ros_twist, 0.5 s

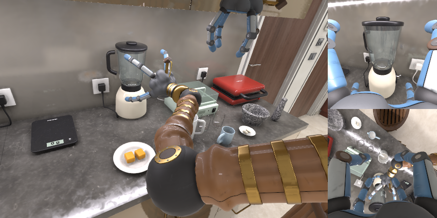R 418 -233 449, 0 0 -100, 83 56 0, 100, tips 0 -60 178, 60 0 178, 0 60 179, -59 0 179. L 746 -298 259, 85 -52 -1, -36 -60 71, 195, tips 0 134 161, 135 0 163, 0 -135 164, -135 0 164. Camera 469 465 583, 18 -83 -53, -96 -27 10

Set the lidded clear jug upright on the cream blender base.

right_twist: {linear: {x: 0.000, y: 0.000, z: 0.000}, angular: {x: 0.00, y: 0.00, z: 0.00}}
right_gripper: {position: 0.100}
right_thumb: {thumb_x: 0.000, thumb_y: 0.000, thumb_z: 0.000}
right_index: {index_x: 0.000, index_y: 0.000, index_z: 0.000}
right_middle: {middle_x: 0.000, middle_y: 0.000, middle_z: 0.000}
right_ring: {ring_x: 0.000, ring_y: 0.000, ring_z: 0.000}
left_twist: {linear: {x: -0.093, y: 0.076, z: 0.014}, angular: {x: 0.00, y: 0.00, z: 0.00}}
left_gripper: {position: 0.195}
left_thumb: {thumb_x: 0.000, thumb_y: 0.000, thumb_z: 0.000}
left_index: {index_x: 0.000, index_y: 0.000, index_z: 0.000}
left_middle: {middle_x: 0.000, middle_y: 0.000, middle_z: 0.000}
left_ring: {ring_x: 0.000, ring_y: 0.000, ring_z: 0.000}
